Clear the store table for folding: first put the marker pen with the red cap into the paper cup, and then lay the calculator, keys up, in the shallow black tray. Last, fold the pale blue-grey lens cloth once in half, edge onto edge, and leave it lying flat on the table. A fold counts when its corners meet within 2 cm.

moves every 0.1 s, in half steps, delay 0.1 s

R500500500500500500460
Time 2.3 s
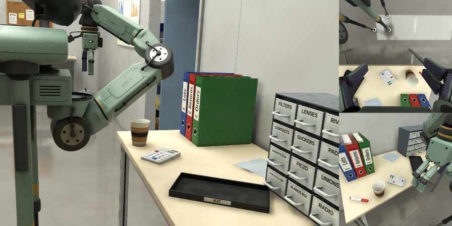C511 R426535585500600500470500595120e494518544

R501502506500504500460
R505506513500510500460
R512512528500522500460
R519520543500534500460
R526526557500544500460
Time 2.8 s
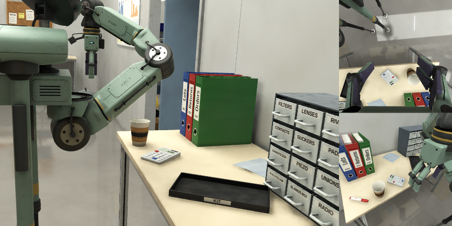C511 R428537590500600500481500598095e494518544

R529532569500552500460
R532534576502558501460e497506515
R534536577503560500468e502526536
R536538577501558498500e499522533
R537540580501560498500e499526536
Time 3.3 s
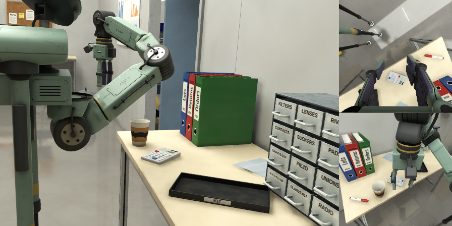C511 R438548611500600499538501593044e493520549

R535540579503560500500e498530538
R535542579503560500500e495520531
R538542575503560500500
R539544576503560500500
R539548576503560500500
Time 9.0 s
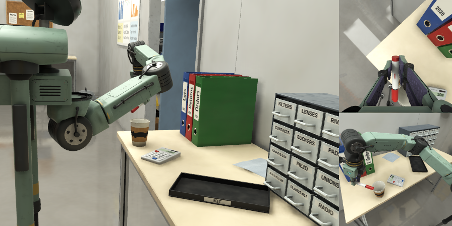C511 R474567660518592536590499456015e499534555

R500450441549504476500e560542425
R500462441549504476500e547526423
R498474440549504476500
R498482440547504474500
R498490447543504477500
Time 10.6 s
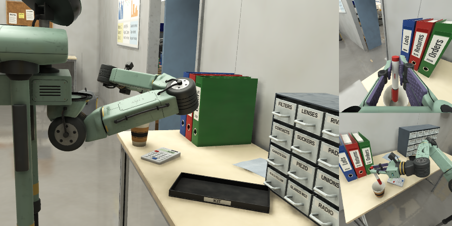C511 R474556633547531583587500450016e514544525

R503564502
R499572502
R497576500
R500566500
R501558498e504522505
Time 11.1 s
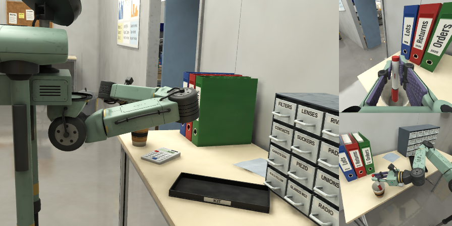C511 R474574634547531583587500450016e516553527

R500546500e504518505
R500538500e501516506
R500528500
R500518500500500500518
R498510499
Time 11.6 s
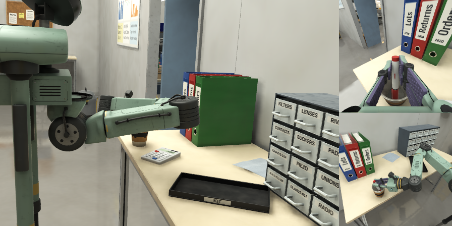C511 R474585634547531583587500450016e516557528

hold
hold
hold
hold
hold
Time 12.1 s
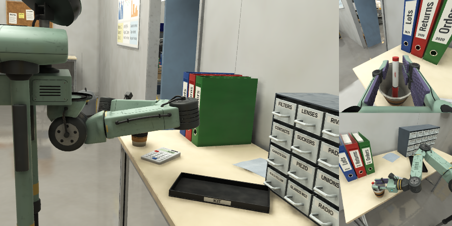C511 R474586634547531583587500450034e516557528

hold
R500492497500500500506
R497480493
R495466489499500502500
R496456485496500502522
R501450478489500505500
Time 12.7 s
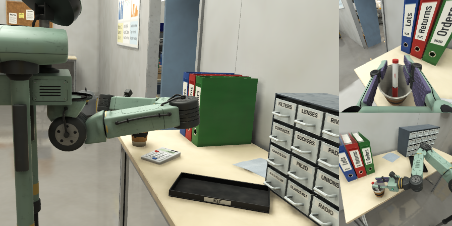C511 R473580632547532582587500450041e516554526

R507450473480500511500e496458463
R517462468471502517500e497464459
R525474464462502522540
R531484463454502527540
R535490461451502529540
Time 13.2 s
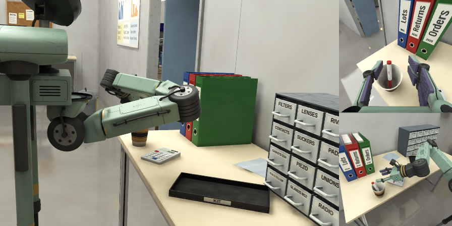C511 R476570624543554573586500449063e516547518

R533498460452504530540
R533504460452504530540
R533512460451504529533
R531518459451504529500
R531528456453504528500
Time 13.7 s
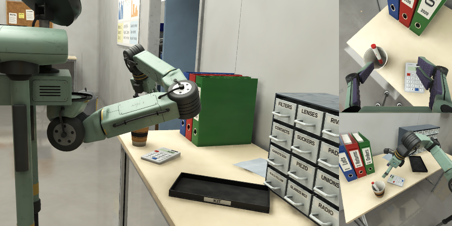C511 R486570612521592534585501447109e515544517

R534540451457504526500e498492496
R538552449466506520500e501496478
R537560448475506514500e502504465
R534564451483506510500e501502457
R531558456491506506500e502508455
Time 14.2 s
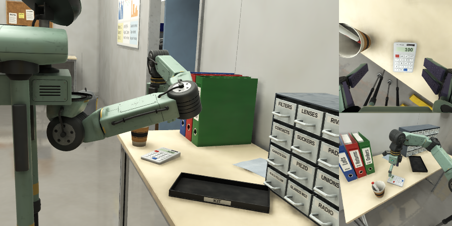C511 R495582600502600504583500444120e515544512

R522542469
R514528480
R506514492
hold
R500500500
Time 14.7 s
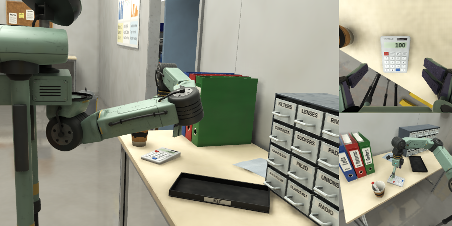C511 R500592592500600500581500441120e516547504

hold
R500502500
R498514499
R497530498
R497552498
R498566496
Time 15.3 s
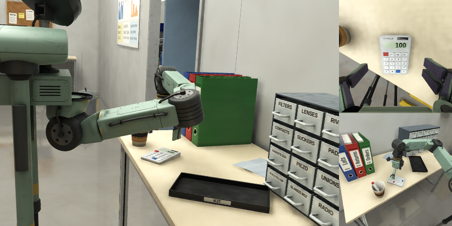C511 R499599592500600500581500441120e516550504

R498566496
R498558496
R498548499
R500538500
R500528500
